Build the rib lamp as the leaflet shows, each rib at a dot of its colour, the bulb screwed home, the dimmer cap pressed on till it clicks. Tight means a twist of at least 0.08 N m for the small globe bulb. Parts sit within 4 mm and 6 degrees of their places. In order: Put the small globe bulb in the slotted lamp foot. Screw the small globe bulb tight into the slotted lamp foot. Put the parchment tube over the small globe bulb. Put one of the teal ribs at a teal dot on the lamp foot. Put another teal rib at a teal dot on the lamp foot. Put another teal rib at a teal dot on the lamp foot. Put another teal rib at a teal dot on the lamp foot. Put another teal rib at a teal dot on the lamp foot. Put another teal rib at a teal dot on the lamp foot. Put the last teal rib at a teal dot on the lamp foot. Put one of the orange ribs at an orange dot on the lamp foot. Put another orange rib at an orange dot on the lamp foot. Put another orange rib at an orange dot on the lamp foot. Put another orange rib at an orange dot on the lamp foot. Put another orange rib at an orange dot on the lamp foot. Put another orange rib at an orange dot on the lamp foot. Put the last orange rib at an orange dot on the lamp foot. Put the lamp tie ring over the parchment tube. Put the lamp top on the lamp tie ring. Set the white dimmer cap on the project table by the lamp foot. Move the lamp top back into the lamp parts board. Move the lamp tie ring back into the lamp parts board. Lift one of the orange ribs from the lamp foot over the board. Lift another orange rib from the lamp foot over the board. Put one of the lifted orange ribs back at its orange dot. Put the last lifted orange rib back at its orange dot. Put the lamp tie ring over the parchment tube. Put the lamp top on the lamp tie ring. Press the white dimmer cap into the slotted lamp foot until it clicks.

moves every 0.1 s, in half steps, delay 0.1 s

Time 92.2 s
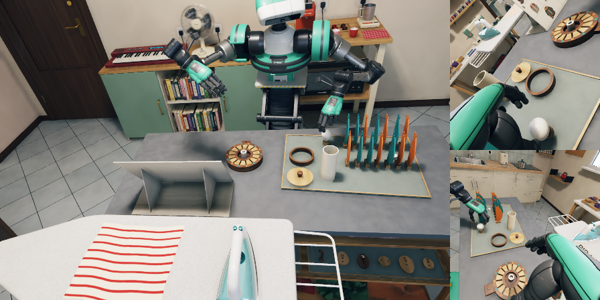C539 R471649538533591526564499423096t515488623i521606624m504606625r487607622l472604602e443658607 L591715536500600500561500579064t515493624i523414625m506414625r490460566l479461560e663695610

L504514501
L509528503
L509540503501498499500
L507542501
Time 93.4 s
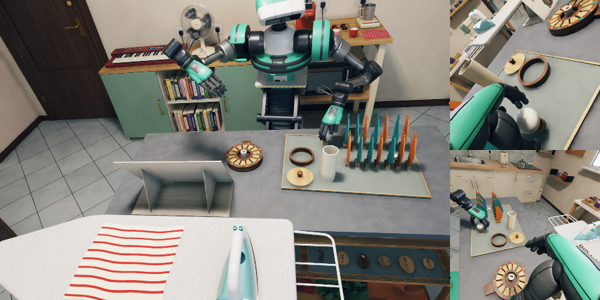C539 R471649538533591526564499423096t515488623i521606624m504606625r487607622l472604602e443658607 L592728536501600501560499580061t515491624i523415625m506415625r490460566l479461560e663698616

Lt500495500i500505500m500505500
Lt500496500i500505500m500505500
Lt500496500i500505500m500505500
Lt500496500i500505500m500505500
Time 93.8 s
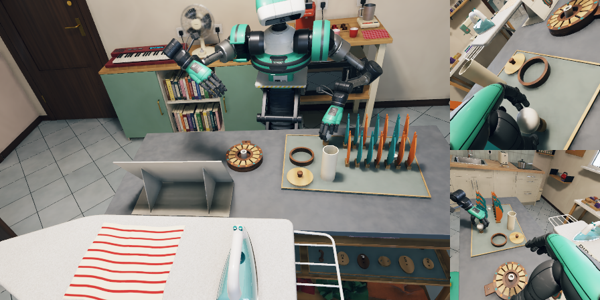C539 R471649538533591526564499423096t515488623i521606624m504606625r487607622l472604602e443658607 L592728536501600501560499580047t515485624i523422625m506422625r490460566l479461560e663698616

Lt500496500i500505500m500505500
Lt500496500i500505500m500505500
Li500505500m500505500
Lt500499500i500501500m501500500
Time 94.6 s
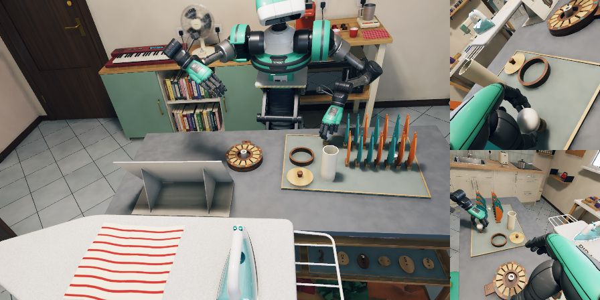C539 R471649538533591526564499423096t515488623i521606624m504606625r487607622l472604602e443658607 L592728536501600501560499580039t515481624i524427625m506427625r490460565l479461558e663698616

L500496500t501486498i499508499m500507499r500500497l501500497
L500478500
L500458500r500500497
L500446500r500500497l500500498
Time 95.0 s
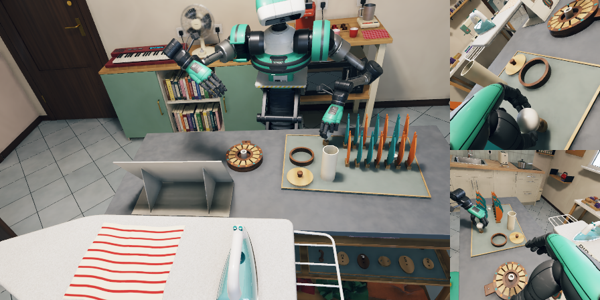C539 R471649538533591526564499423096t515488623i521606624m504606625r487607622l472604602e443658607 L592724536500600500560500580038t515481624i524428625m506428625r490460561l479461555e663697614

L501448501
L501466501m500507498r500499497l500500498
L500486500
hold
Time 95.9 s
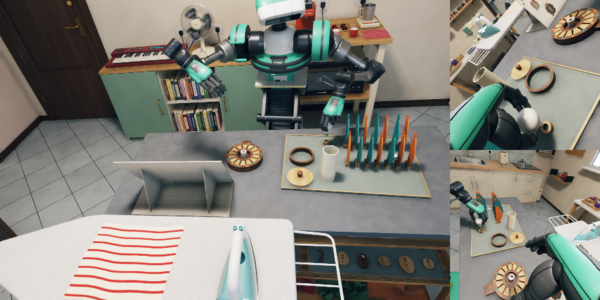C539 R471648538533591526564499423096t515488623i521606624m504606625r487607622l472604602e443657607 L592715536500600501560499580038t515481624i524428625m506428625r490459557l478459552e664694611

R502452504499500501500e518458498 L501454501e503450506
R502448504e518452498 L502448504r500498499l500499500e503446500
R501444501e518446495 L500442503e504444496
R501454499e514450500 L500452500e501450499
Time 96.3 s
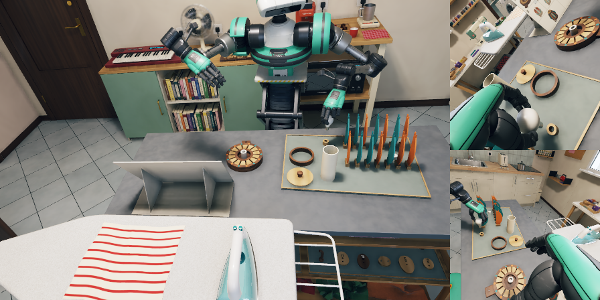C539 R471636539533591526564499423096t515488623i521606624m504606625r487607622l472604602e447647606 L592704537500600499560500580038t515481624i524428625m506428625r490457556l478458551e665683611

R500460497e511454503 L500460497e500454500
R499460499e511454503 L499458499e500454500
R499458501e511454503 L499458501e500454503
R500458503e511454503 L501458501e500452503
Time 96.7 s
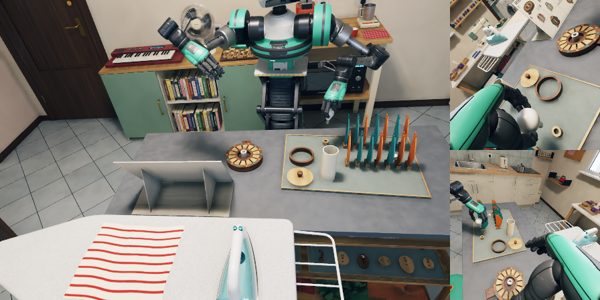C539 R471628538533591526564499423096t515488623i521606624m504606625r487607622l472604602e450637607 L592695536500600499560500580038t515481624i524428625m506428625r490457556l478458551e665673611

R500458500e511452503 L501458501e500452503
R501458499e511452500 L500456500e501452501
R501458499e511454500 L499456499e500454500
R500460500e510454501 L500460500e500454500
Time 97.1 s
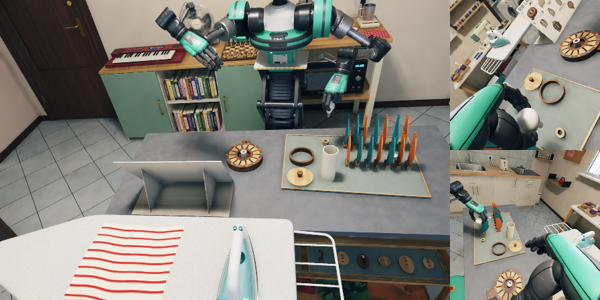C539 R472619538533591526564499423096t515488623i521606624m504606625r487607622l472604602e452627607 L592687536500600499560500580038t515481624i524428625m506428625r490457556l478458551e665664612

R499458499e510454501 L500458500e501454501
R499460499e508456500 L500462500e501454501
R500460500e508458500 L500462500e500454500
R500464500e508458500 L500462500e501454501
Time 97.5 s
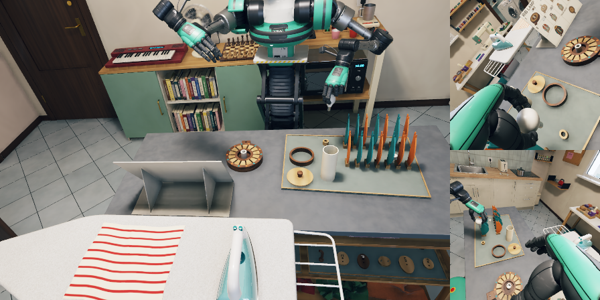C539 R471612538533591526564499423096t515488623i521606624m504606625r487607622l472604602e454620607 L592680536500600499560500580038t515481624i524428625m506428625r490457556l478458551e665657612

R500464500e508460500 L500462500e501452501
R500472500e508468500 L500472500e502454504
R500486500 L501484501503500500500e503468503
hold
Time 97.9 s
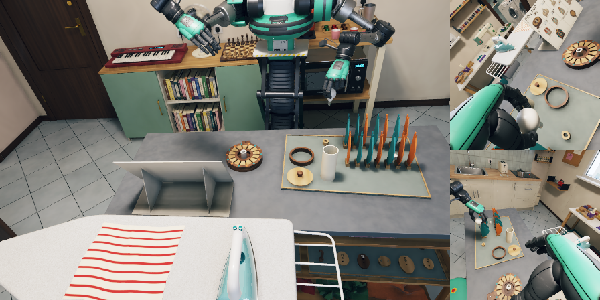C539 R471605538533591526564499423096t515488623i521606624m504606625r487607622l472604602e455612607 L592673536500600499560500580038t515481624i524428625m506428625r490457556l478458551e665647612

R499502499501500499500
hold
hold
hold
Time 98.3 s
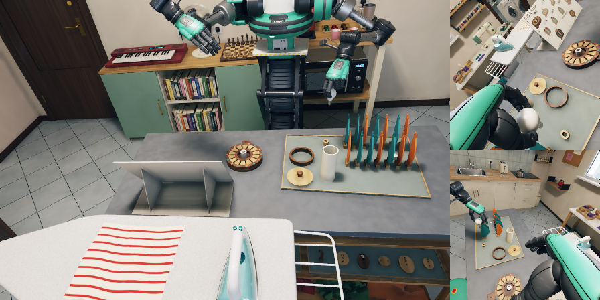C539 R471605538533591526564499423096t515488623i521606624m504606625r487607622l472604602e455612607 L592673536500600501560499580038t515481624i524428625m506428625r490457556l478458551e665645612

B501498498
B506490493
L497498500 B513477484
B520465476
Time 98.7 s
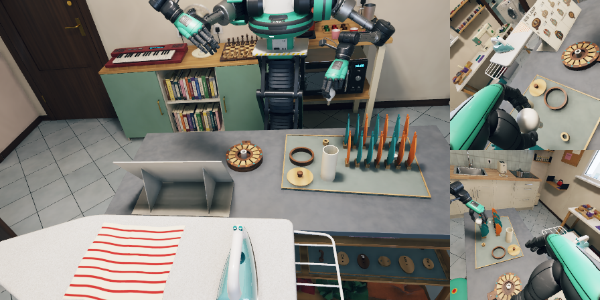C539 R467604539533591525563499422096t515488623i521606624m504606625r487607622l472604602e450612607 L587673535499600500562500578038t515481624i524428625m506428625r490457556l478458551e660645609

B525455468
B528448463
B530444461
B530444461
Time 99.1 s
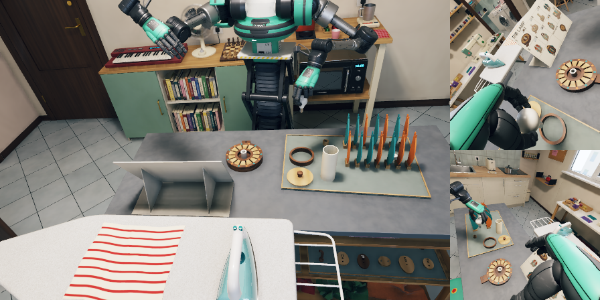C539 R430606542536590522555499416096t515488623i521606624m504606625r487607622l472604602e423612613 L550673526501600501570499572038t515481624i524428625m506428625r490457556l478458551e632645593

B528448463
B524455468
B520465475
R510496501 B513476483
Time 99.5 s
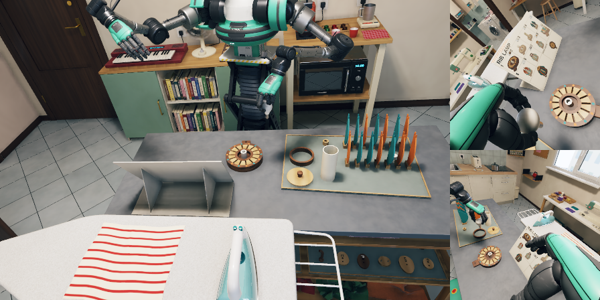C539 R399606549538590519547498412096t515488623i521606624m504606625r487607622l472604602e399612620 L517673523501600501576499565038t515481624i524428625m506428625r490457556l478458551e606645581

hold
hold
hold
hold
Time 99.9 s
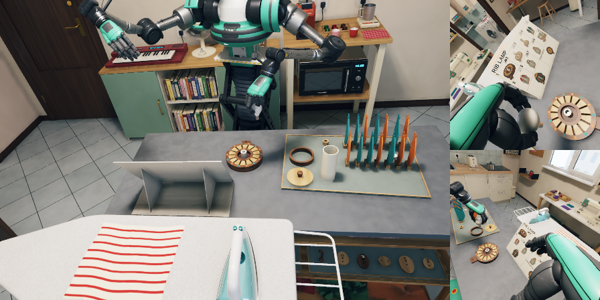C539 R396605551538591518545499411096t515488623i521606624m504606625r487607622l472604602e396612622 L514673523500600500577499564038t515481624i524428625m506428625r490457556l478458551e602645580

hold
hold
hold
hold
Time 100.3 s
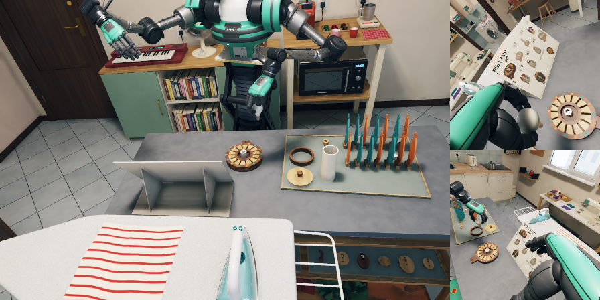C539 R395606551538590518545499411096t515488623i521606624m504606625r487607622l472604602e396612621 L513673522501600501577499564038t515481624i524428625m506428625r490457556l478458551e602645580

hold
L492522503500496500500
L473550505500490500500
L456574505500478500500
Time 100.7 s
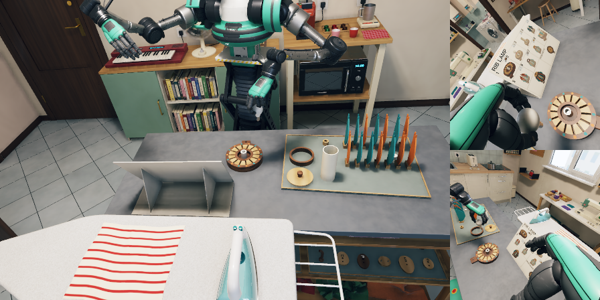C539 R397605551538591518546499411096t515488623i521606624m504606625r487607622l472604602e396612621 L513676523501600501575499566038t515481624i524428625m506428625r490457556l478458551e601646580

L448586506499468501500
L446594507499456501500
L448596508499446501500
L451592508499440501500
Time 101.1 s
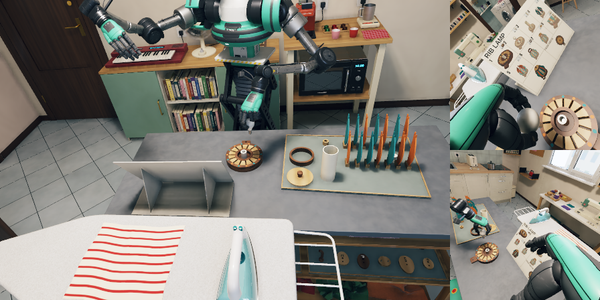C539 R396605551538591518546499411096t515488623i521606624m504606625r487607622l472604602e396612621 L502694524500600501557499582038t515481624i524428625m506428625r490457556l478458551e592658583

L452584507497438500500
L461566507497444500500
L472544504497456500500
L487522502499476501500
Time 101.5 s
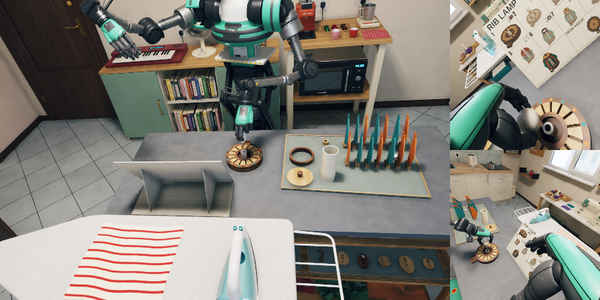C539 R396605551538591518546499411096t515488623i521606624m504606625r487607622l472604602e396612621 L493711525500600500517500599038t515481624i524428625m506428625r490457556l478458551e572673590

L497508500
hold
L500500500499500499500
hold
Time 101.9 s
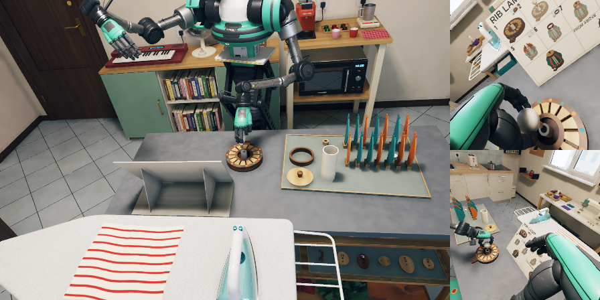C539 R396605551538591518546499411096t515488623i521606624m504606625r487607622l472604602e396612621 L493712525499600500513500599038t515481624i524428625m506428625r490457556l478458551e571673591

hold
hold
hold
L506512500501500499500
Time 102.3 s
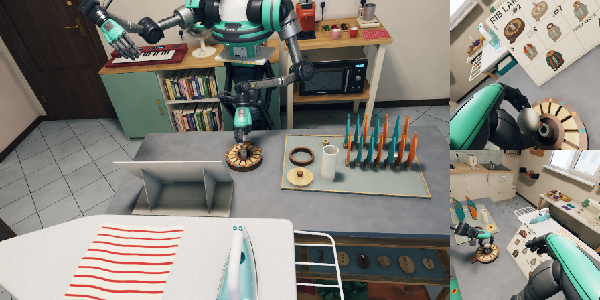C539 R396605551538591518546499411096t515488623i521606624m504606625r487607622l472604602e396612621 L493712525500600499513501599038t515481624i524428625m506428625r490457556l478458551e571673591

L508526500503500497500
R500500500 L507534501
L504530501t502486498i499507499m499507498
L501518501
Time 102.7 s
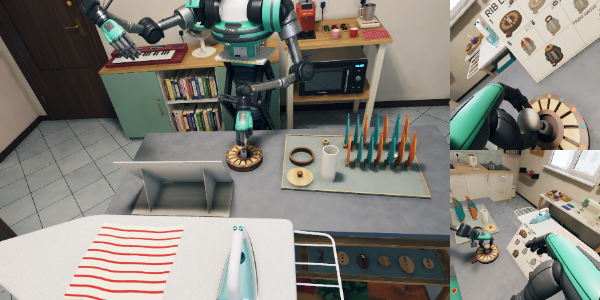C539 R396605551538591518546499411096t515488623i521606624m504606625r487607622l472604602e396612621 L494717525501600501513499599038t515481624i524428625m506428625r490457556l478458551e571674592

hold
L500500500
L500500500
L500502500
L500512500
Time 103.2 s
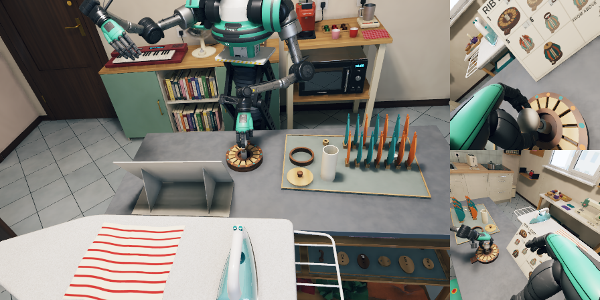C539 R396605551538591518546499411096t515488623i521606624m504606625r487607622l472604602e396612621 L494719525501600501513499599038t516480624i524428626m506428625r490457556l478458551e571674592

L501522501500502500500
L501518501500518500500
L501508501500538500500
L500504503500564500500t500486497
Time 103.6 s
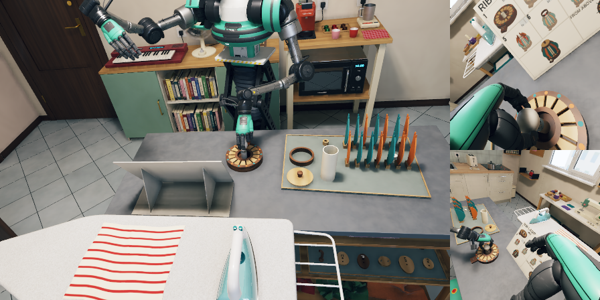C539 R396605551538591518546499411096t515488623i521606624m504606625r487607622l472604602e396612621 L494722525501600500517499598037t516480624i524428626m505428625r490457556l478458551e572674592

L502504504500582500500
L502504504501592499500
L502506504501594499500
L503506506500594500500
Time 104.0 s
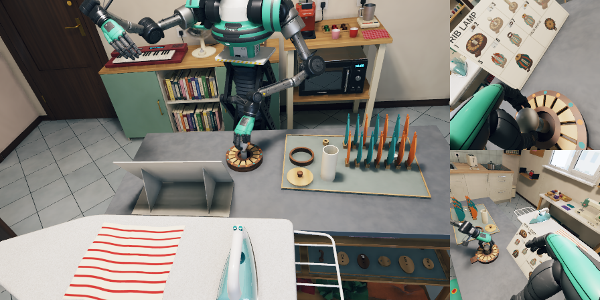C539 R396605551538591518546499411096t515488623i521606624m504606625r487607622l472604602e396612621 L494722525502600499571499571037t515480624i524428626m505427625r490457556l478458551e585662581

L504504504501592501500
L506504503503592500500
L504504501501594499500
L503504503500594500500
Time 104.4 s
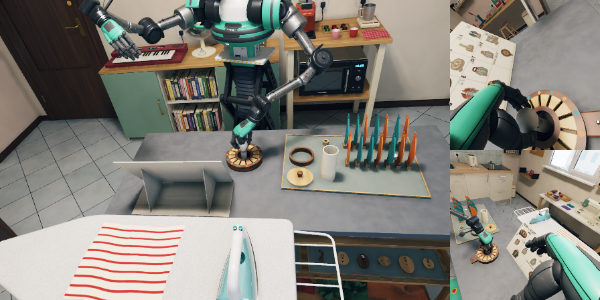C539 R396605551538591518545499411096t515488623i521606624m504606625r487607622l472604602e396612621 L494722525502600498598499521037t514479624i524428626m505427625r490457556l478458551e586654572

L504504504501594501500
L504504501503594500500
L504504501501596499500
L504504501500596497500
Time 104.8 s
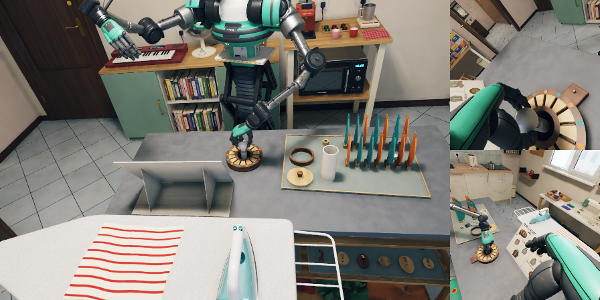C539 R396605551538591518546499411096t515488623i521606624m504606625r487607622l472604602e396612621 L494722525500600498587499450036t514479624i524428626m505427625r490457556l478458551e571653563

L504504501500594497500
L506502500500594497500
L506502500500594497500
L506502500500594497500
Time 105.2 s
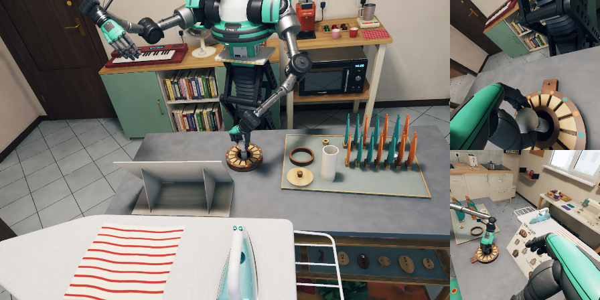C539 R396605551538591518546499411096t515488623i521606624m504606625r487607622l472604602e396612621 L494722525498600498545499411036t514479624i524428626m505427625r490457556l478458551e558651559

L506502500500594497500
L507502498500594497500
L507502498500592497500
L506500500500576497500
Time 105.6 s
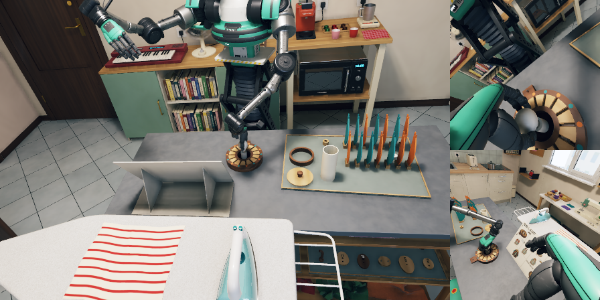C539 R396605551538591518546499411096t515488623i521606624m504606625r487607622l472604602e396612621 L494722526497600499473499404036t513480624i524429626m505428625r490457556l478458551e539647556

L506500500500556497500
L506500500500530497500t504486498m501507498
hold
hold
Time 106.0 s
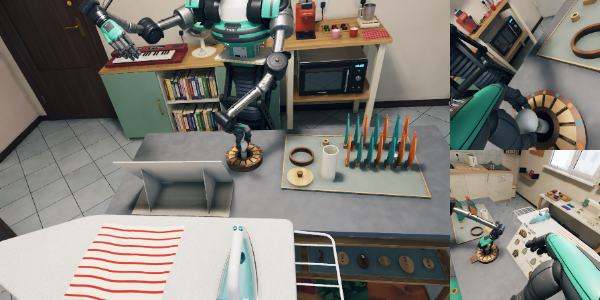C539 R396605551538591518546499411096t515488623i521606624m504606625r487607622l472604602e396612621 L494722526497600500443499418037t513481624i523430626m505428625r490457556l478458551e537646556

Lt503489498i499504499m500504498
Lt501496500i500501500m500501500
Lt500501500i500499500m500499500
Lt500501500i500498500m500499500
Lt500501500i500497500m500498500
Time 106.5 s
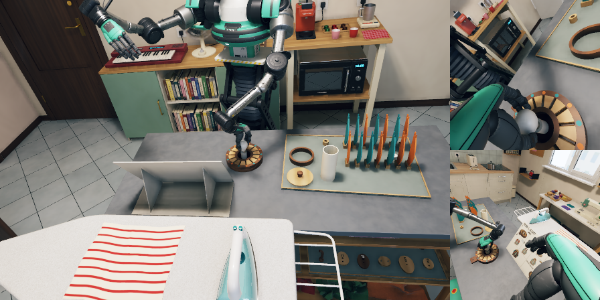C539 R396605551538591518546499411096t515488623i521606624m504606625r487607622l472604602e396612621 L494722526498600500442499418039t513482624i523430626m506428625r490457556l478458551e536646556

Lt500501500i500497500m500497500
Lt501505500i500493500m500494500r500501501l500501501
Lt502508500i500490500m500491500r500501502l500500503
Lr500502506l500501504
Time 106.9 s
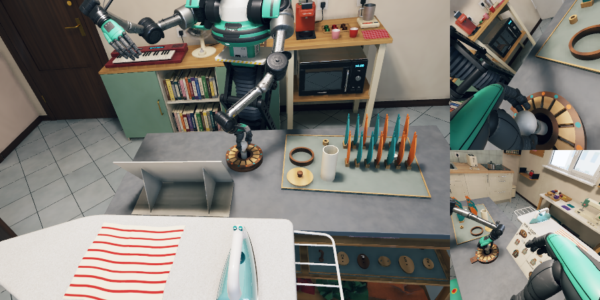C539 R396605551538591518546499411096t515488623i521606624m504606625r487607622l472604602e396612621 L495723526498600500442499418048t513486624i523424626m506423625r490457556l478459551e537646556

L500500500t501502500m501496500r500501504l501502506
Lt500499500r500501507
Lt500498500r500501505l501500502
L499498501500498500500r500501504l500500502
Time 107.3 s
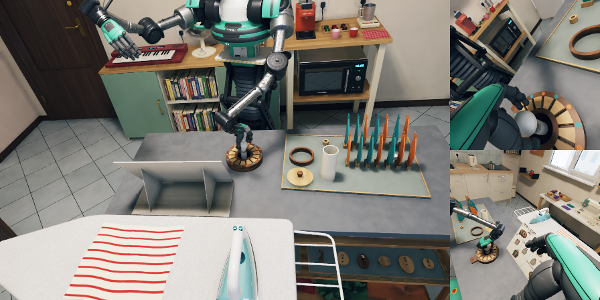C539 R396605551538591518546499411096t515488623i521606624m504606625r487607622l472604602e396612621 L495723526498600500442499418058t515490624i523417626m506418625r490459562l478460557e537646556

L494494503496480502500
L489492506490456502500r500500501e531500494
L492494506485426505500
L496498504482404505500
